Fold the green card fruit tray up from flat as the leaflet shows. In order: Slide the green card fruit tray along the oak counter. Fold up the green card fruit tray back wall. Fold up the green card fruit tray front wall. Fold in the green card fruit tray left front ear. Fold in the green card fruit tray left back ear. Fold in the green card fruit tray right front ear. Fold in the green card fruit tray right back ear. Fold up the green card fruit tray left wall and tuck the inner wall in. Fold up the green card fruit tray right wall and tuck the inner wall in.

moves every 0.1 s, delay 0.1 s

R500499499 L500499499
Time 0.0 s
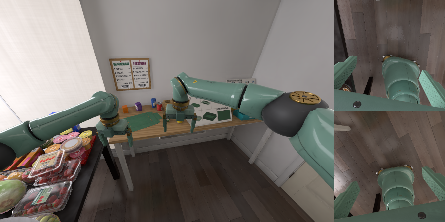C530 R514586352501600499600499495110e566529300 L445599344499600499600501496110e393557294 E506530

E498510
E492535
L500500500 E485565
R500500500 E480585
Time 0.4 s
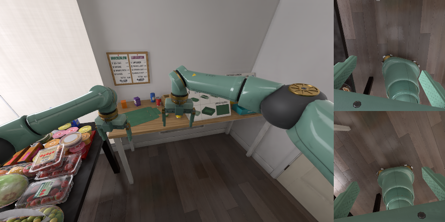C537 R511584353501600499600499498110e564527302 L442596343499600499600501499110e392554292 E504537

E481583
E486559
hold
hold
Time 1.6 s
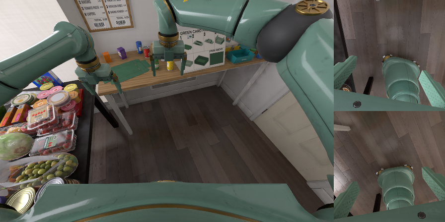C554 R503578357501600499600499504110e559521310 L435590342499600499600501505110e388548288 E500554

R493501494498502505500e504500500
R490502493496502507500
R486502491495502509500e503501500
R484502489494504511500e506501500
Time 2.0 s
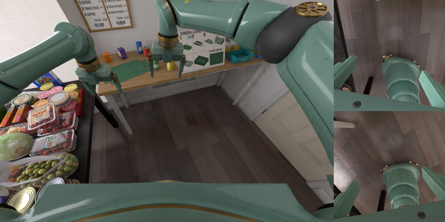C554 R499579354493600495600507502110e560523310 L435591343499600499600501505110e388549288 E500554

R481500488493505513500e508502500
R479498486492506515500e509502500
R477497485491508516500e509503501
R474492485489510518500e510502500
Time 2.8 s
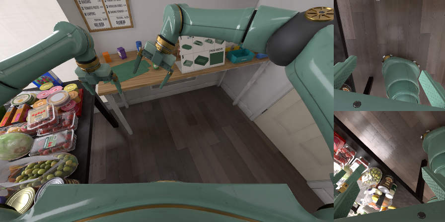C554 R478574343444579476582547467110e567524310 L435590342499600499600501505110e388549288 E500554

R475474496478521521500e513507500
R478470501475523521500e514505499
R483470507473525520500e515506499
R488471514470526519500e515507499
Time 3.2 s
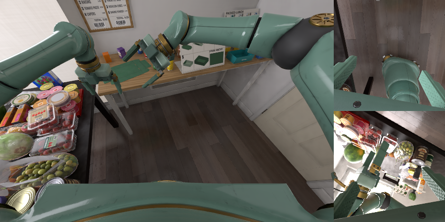C554 R468562342417550476550549428110e573526310 L435591342499600499600501505110e388549288 E500554

R493473521467527518500e515507498
R499477527465529517500e515507498
R505484531463529515500e514506498
R512494533461529513500
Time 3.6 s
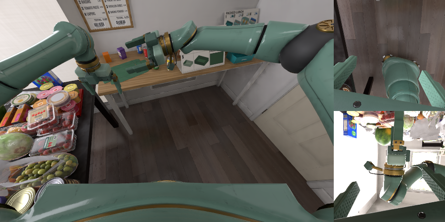C554 R466552353402520498505512401110e578529309 L435591342499600499600501505110e388549288 E500554

R517503535460529511500e516508497
R522512534458529510500
R526522530457529508500
R529531524457528506500
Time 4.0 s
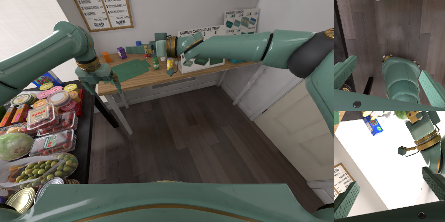C554 R474555367406513531467451419110e585532308 L435590342499600499600501505110e388548288 E500554

R531539516457526505500
R533545508457525503500e513504496
R537548502456526501500
R542549497456527499500e515508494
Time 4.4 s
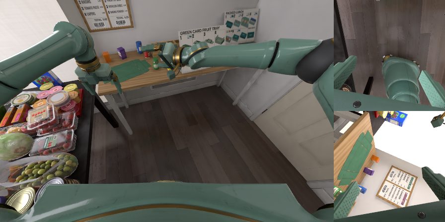C554 R488573373421535550451415482110e591533306 L435590342499600499600501505110e388548288 E500554

R544546491459527498500e516511493
R543543482461525497500e516510493
R540539476464522496500e515508493
R536533471466519495500e513507494
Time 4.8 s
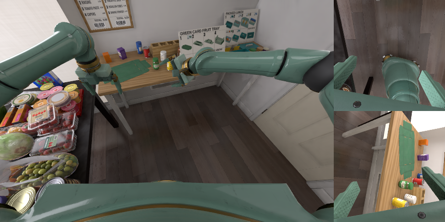C554 R507593367442567545455427551110e598538303 L435590342499600499600501505110e388549288 E500554

R533527467469517495500e512506494
R529522465472515494500e511506494
R526517466475512494500
R522513468477510495500e508504494
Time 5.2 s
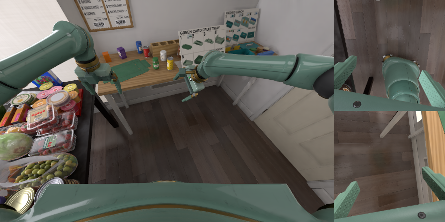C554 R520603352456587523468461586110e603540300 L435590342499600499600501505110e387548288 E500554

R519508471480508495500e507506495
R516506474484507495500
R513505478487505496500e505503497
R510502483489504497500
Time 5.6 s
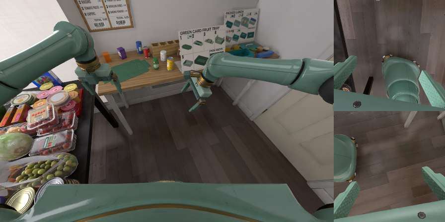C554 R528607340464593503478488597110e606541298 L435590342499600499600501505110e388548288 E500554

R508501487492503498500
R505499492495501499500e501502498
hold
hold
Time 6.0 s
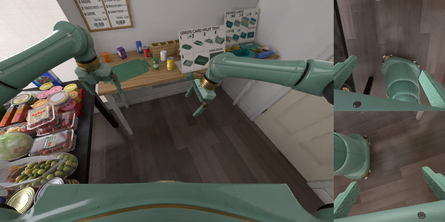C554 R531608335466594494481499598110e607543297 L435591342499600499600501505110e388549288 E500554

hold
hold
hold
hold
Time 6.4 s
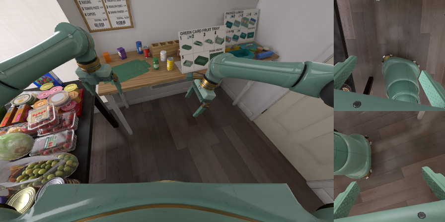C554 R531608335466594494481499598110e607543297 L435591342499600499600501505110e388549288 E500554

hold
R500499499
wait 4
B501500500
B502500501
B504501502
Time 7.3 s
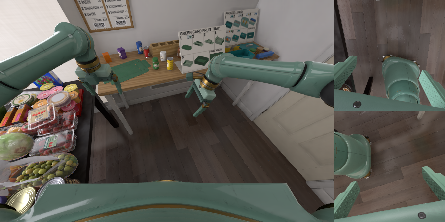C554 R531608335466594494481499598110e607543298 L435591343499600499600501505110e388549288 E500554

B505501502
B506501502
B507501502
B508501503
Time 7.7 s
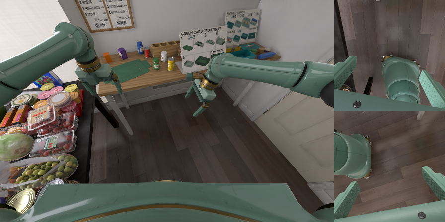C554 R531608335466594494481499598110e607543298 L435591342499600499600501505110e388549288 E500554

B509501504
B510501504
B512502504
B513502505
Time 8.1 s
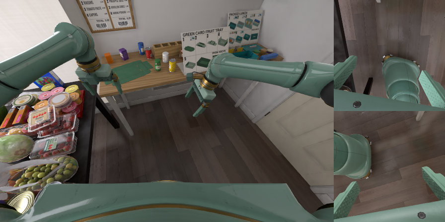C554 R531608335466594494481499598110e607543298 L435591342499600499600501505110e387549289 E500554

B514502505
B515502506
B515502506
B516503506
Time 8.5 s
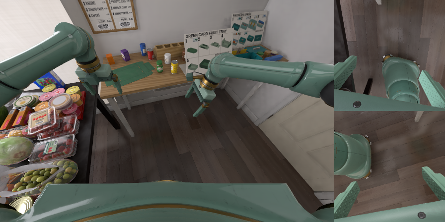C554 R531608335466594494481499598110e607543298 L435591342499600499600501505110e387549289 E500554

B518503507
B519503507
B520503507
B520503508
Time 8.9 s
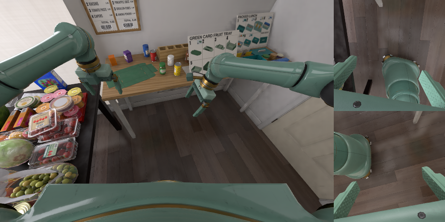C554 R531608335466594494481499598110e607543299 L435591342499600499600501505110e387549289 E500554

B521503509
B522503509
B523503508
B524503508
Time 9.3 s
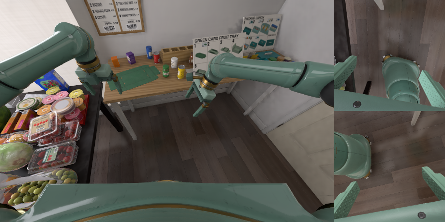C554 R531608335466594494481499598110e607543299 L435591342499600499600501505110e387549289 E500554

B524504509
B524504510
B525504510
B526504510
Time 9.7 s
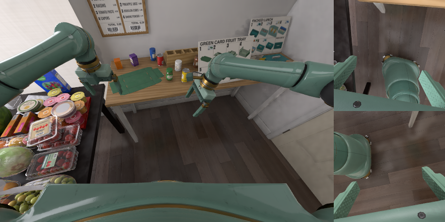C554 R531608335466594494481499598110e607543299 L435591342499600499600501505110e387549289 E500554

B527504510
B527504510
B527504510
B527504510
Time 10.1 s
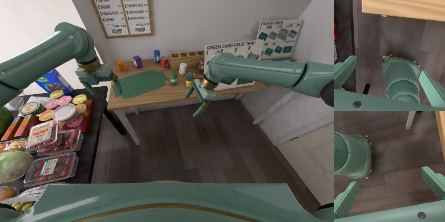C554 R531608335466594494481499598110e607543299 L435591342499600499600501505110e387549289 E500554

B528504511
B528504511
B528504511
B528505511
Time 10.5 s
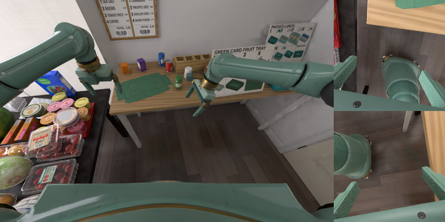C554 R531608335466594494481499598110e607543299 L435591342499600499600501505110e387549289 E500554

B528505511
B528504511
B529504511
B529504510
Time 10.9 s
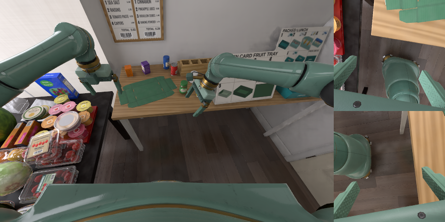C554 R531608335466594494481499598110e607543299 L435591342499600499600501505110e387549289 E500554

B528504510
B528504511
B528505511
B528505510
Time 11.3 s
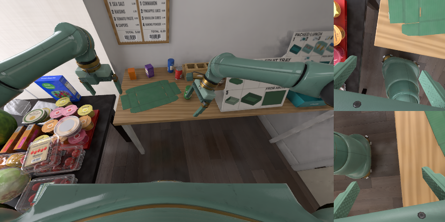C554 R531608335466594494481499598110e606543299 L435591343499600499600501505110e387549289 E500554

B527504510
B527504511
B526504510
B526504510
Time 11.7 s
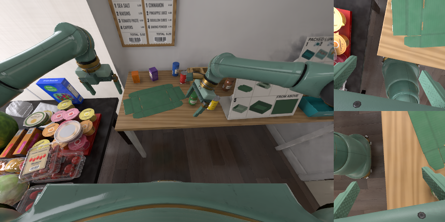C554 R531608335466594494481499598110e607543299 L435591343499600499600501505110e387549289 E500554

B526504510
B525503509
B524503509
B523504509
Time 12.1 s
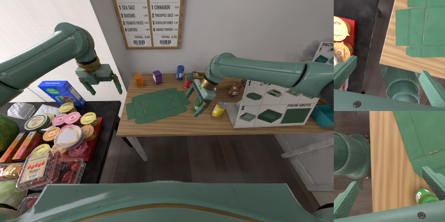C554 R531608335466594494481499598110e607543299 L435591342499600499600501505110e387549289 E500554

B523504509
B522503509
B522503508
L501499499 B521503508
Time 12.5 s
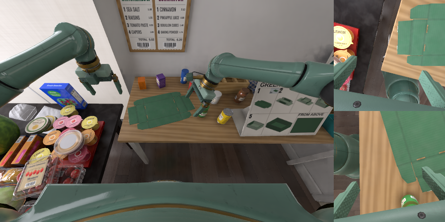C554 R531608335466594494481499598110e607543299 L435591342499600499600501505110e387549289 E500554

B520503508
B519503507
B518503506
B517502506
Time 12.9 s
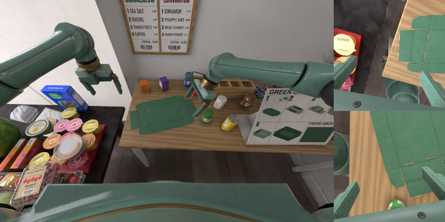C554 R531608335466594494481499598110e607543298 L435591342499600499600501505110e387549289 E500554

B516502506
B515502506
B514502506
B513502505
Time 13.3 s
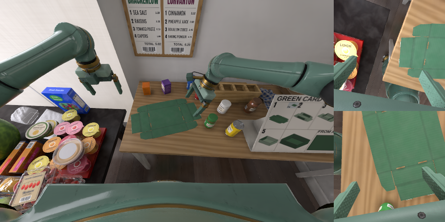C554 R531608335466594494481499598110e607543298 L435591342499600499600501505110e387549288 E500554

B512502504
B511502504
B510502504
B508501504
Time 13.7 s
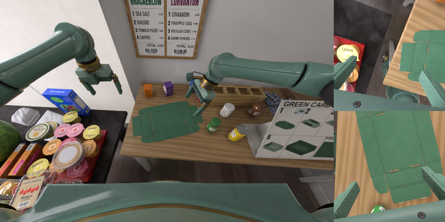C554 R531608335466594494481499598110e607543298 L435591342499600499600501505110e387549288 E500554

B507501503
B506501502
B505501502
B504500502
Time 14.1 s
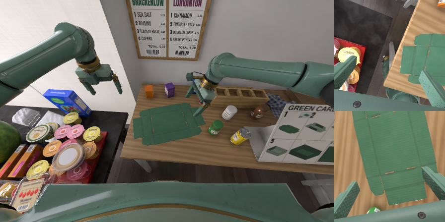C554 R531608335466594494481499598110e607543298 L435591342499600499600501505110e387549288 E500554

B503500501
hold
hold
hold
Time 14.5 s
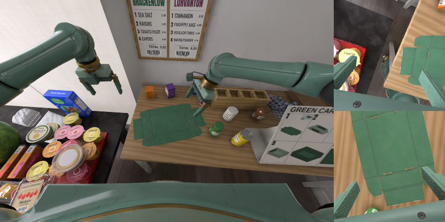C554 R531608335466594494481499598110e607543297 L435591342499600499600501505110e388549288 E500554

L509502498500506500500
L518506498500513500500
L521507498500516500500
L521506499500516500500
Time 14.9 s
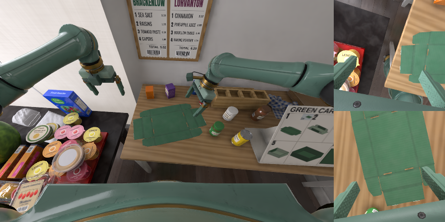C554 R531608335466594494481499598110e607543297 L440593342499600499600501493110e391551290 E500554

L520506498500515500500
L520507497500515500500
L520507497500516500500
L521507498500516500500
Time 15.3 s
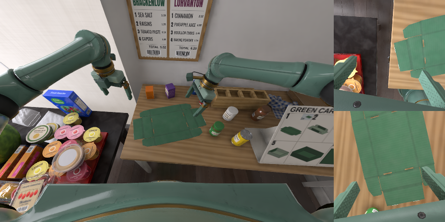C554 R531608335466594494481499598110e607543297 L448596341499600499595501470110e396554294 E500554

L521507498500515500500
L520507498501515500500
L519507499501515499500e514513505
L520507498500516499500
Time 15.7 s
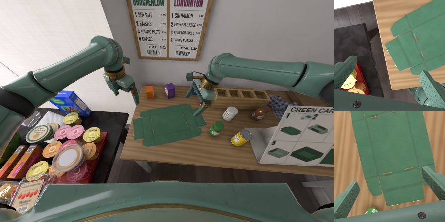C554 R531608335466594494481499598110e607543297 L457599341499600500586501449110e402558297 E500554

L521507498500516500500
L521507498500515500500
L521507498500515500500
L521507498500515500500
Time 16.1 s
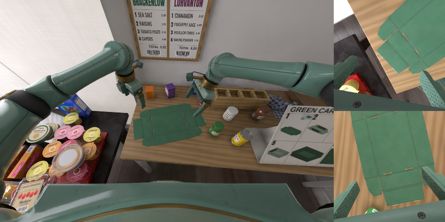C554 R531608335466594494481499598110e607543297 L466602340499600499572500430110e409562299 E500554

L521507498501515500500
L521507498501515500500
L521506498500516500500e519511503
L520506498500516500500
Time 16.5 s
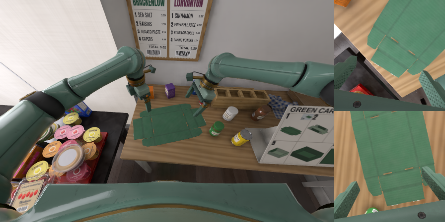C554 R531608335466594494481499598110e607543297 L476605339499600500553501415110e416565301 E500554

L519507498500515500500
L520507497500515499500
L520507497500515499500
L519506498501514500500
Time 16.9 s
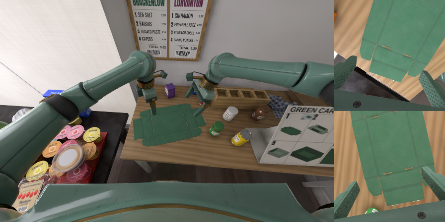C554 R531608335466594494481499598110e607543297 L485608338499600500532500405110e424569302 E500554

L512504498501509500500
L504501499
hold
L499499500500500500500
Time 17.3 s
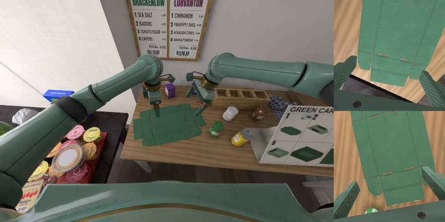C554 R531608335466594494481499598110e607543297 L489610338499600501522501402110e427570302 E500554

R499501500500500500478 L500501501
R495510500 L502510505
R489520501500500500477 L503519510499500500496
R487525501 L501522512e513515494
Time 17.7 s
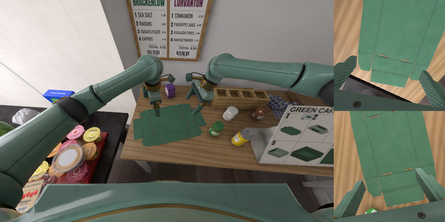C554 R529611336466594494481499598074e605545299 L489613340499600500522500402107e429573301 E500554

R487526501500499500479 L501522512
R487525500 L502522513500500499500
R487524500501500500478 L503522514499499499496
R488525501 L503523513
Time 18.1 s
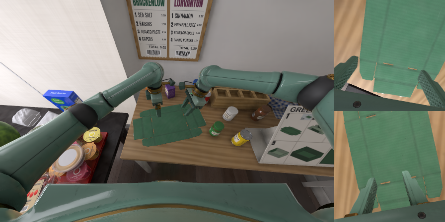C554 R524623336466594493479499598031e599552301 L490623345500600498522498402102e435577299 E500554

R488526502501500500477 L502522513
R488525501 L502522512500500500500
R488523501 L502521511
R492520501 L501519508
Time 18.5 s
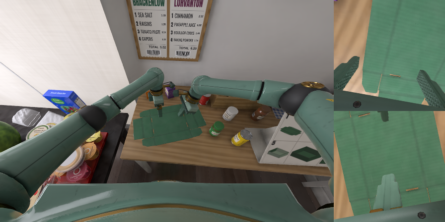C554 R519634337466594494479499598000e593559302 L491633351500600496522497403102e442578299 E500554

R496517500500500500500 L500516504501500500503
R498516499 L500515500
R498516499 L500514499501500500495
R499512500 L500513499
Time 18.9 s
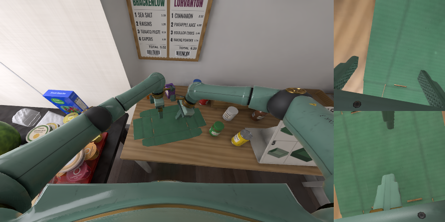C554 R517642337467594494479499598000e589564301 L491640352500600497522497403105e445580298 E500554

R500509500 L500510499
R500504499 L500506499
R500501499
hold
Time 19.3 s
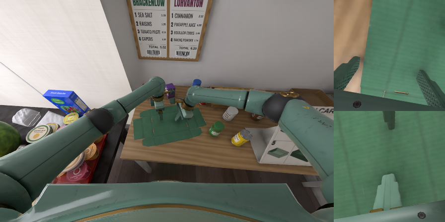C554 R516645337466594494479499598000e589565301 L491644352500600497522497403100e445581297 E500554

hold
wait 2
R500501500 L500502500
R500503499 L500504500
R500503499
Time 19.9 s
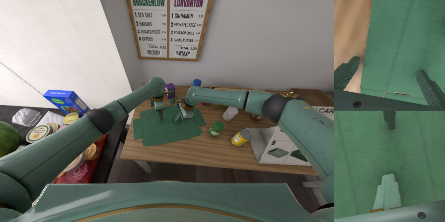C554 R517646337467594494479499598000e588566301 L491645352500600497522497403100e446581297 E500554

hold
hold
hold
R500501499 L500501500
L500502500
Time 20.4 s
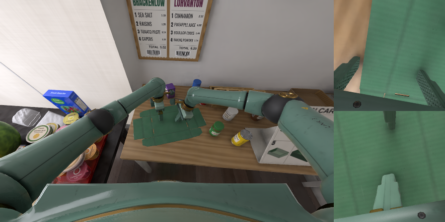C554 R517646337466594494479499598000e588566301 L491645352500600497522497403100e446581297 E500554

R500502499
hold
hold
R500503500 L500501500
R500505500
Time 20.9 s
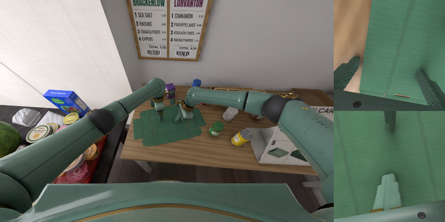C554 R517646337466594494479499598000e588566301 L491646352500600497522498403100e446581297 E500554

L500501500
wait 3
L500502501
hold
hold
L500501499
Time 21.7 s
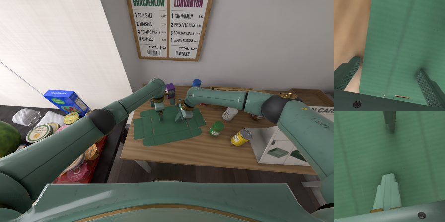C554 R517646337466594494479499598000e588566301 L491646353500600498522498403099e446581298 E500554

L500500498
L500499497
L501499496
L501499497
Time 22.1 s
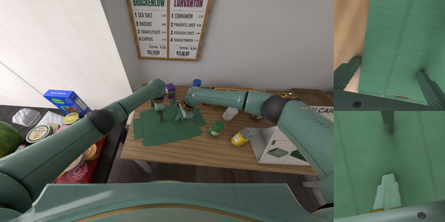C554 R517646337466594494479499598000e588566301 L491646351500600498522498403100e445582297 E500554

L501500498
L501499498
L501498498
L501497499
